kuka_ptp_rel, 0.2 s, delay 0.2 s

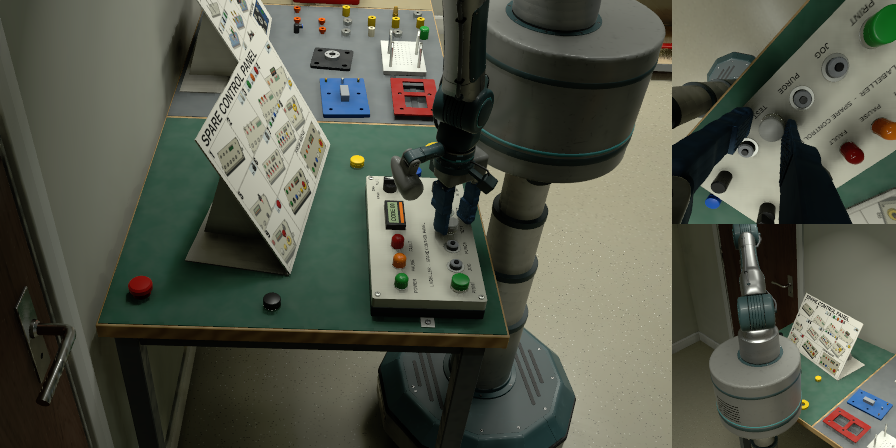R joints -47 62 133 -1 -14 114, 250 238 62, 0 0 -100, 92 40 0, 39. Torso joints 463. Base. Camera 584 1236 911, -11 -76 -64, -99 10 4

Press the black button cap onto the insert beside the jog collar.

PTP_REL {A1 0.15, A2 -1.02, A3 0.35, A4 -0.04, A5 0.66, A6 -0.11}
